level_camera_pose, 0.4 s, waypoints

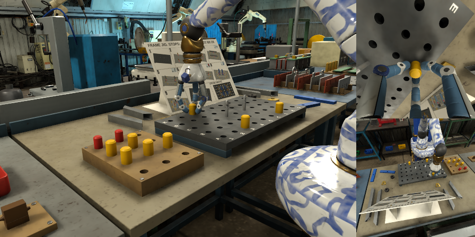R 43 239 892, 0 100 0, -70 0 72, 23, tips 0 -22 146, 17 11 146, -14 9 145. Base. Camera 298, -1 29 96, 100 2 0
R511560473500600500430500572023t500500500i500500500m500500500 B500500500

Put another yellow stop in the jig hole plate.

R511560473500600500430500572044t500492500i509504501m488506501
